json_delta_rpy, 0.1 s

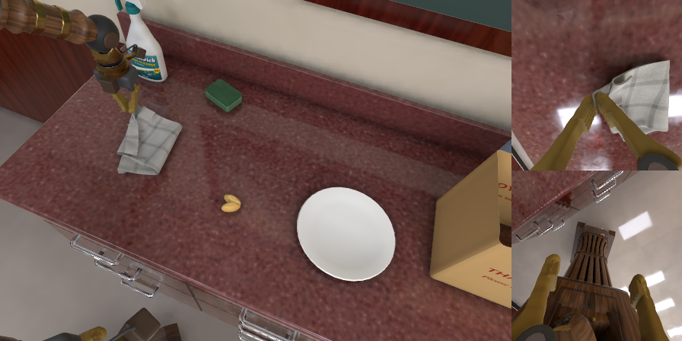R 299 19 1143, 0 -1 -100, 0 -100 1, 100. L 401 631 948, 0 0 -100, 79 -61 0, 1. Camera 443 -20 1574, 25 47 -85, 92 -39 6

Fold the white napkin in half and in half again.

{"left": {"position": {"x": 1.3, "y": 5.3, "z": -10.2}, "rotation": {"roll": -0.1, "pitch": -0.1, "yaw": -0.8}, "grip": 0.00}}
